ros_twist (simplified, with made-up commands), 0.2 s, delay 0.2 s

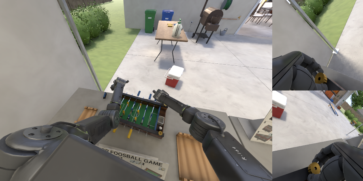R 602 -46 102, 0 -1 -100, 64 -77 0, 19, tips 13 23 105, 20 56 106, 5 54 106, -8 35 48, -18 34 43. L 590 405 103, 0 0 -100, -36 -93 0, 20, tips 13 -22 105, 21 -55 106, 5 -54 105, -8 -36 47, -18 -35 43. Base. Camera 129 30 748, 62 24 -75, 36 -93 0

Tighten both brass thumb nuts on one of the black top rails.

right_twist: {linear: {x: 0.000, y: 0.000, z: -0.003}, angular: {x: 0.03, y: 0.02, z: 1.82}}
right_gripper: {position: 0.029}
right_thumb: {thumb_x: 0.001, thumb_y: -0.019, thumb_z: 0.000}
right_index: {index_x: -0.001, index_y: 0.022, index_z: 0.001}
right_middle: {middle_x: 0.000, middle_y: 0.022, middle_z: 0.001}
right_ring: {ring_x: 0.000, ring_y: 0.000, ring_z: 0.000}
right_little: {little_x: 0.000, little_y: 0.000, little_z: 0.000}
left_twist: {linear: {x: 0.003, y: -0.002, z: 0.003}, angular: {x: -0.01, y: 0.00, z: 0.26}}
left_gripper: {position: 0.029}
left_thumb: {thumb_x: 0.004, thumb_y: 0.021, thumb_z: 0.000}
left_index: {index_x: 0.001, index_y: -0.019, index_z: 0.000}
left_middle: {middle_x: 0.000, middle_y: -0.019, middle_z: 0.000}
left_ring: {ring_x: 0.000, ring_y: 0.000, ring_z: 0.000}
left_little: {little_x: 0.000, little_y: 0.000, little_z: 0.000}
cmd_vel: {linear: {x: 0.000, y: 0.000}, angular: {z: 0.00}}
